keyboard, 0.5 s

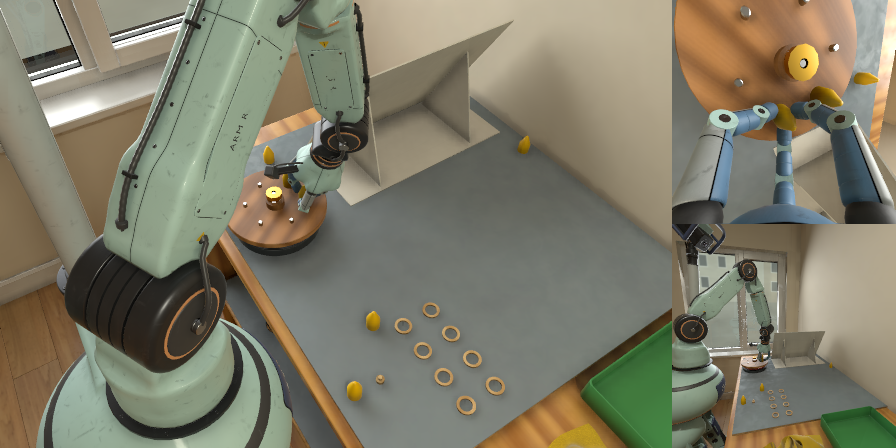R -67 756 721, -30 91 27, 19 -22 96, 18, tips 0 -16 146, 14 8 146, -15 9 146. Base. Camera 844, -1 76 65, 100 1 0

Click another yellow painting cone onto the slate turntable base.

> f6 w1 x15
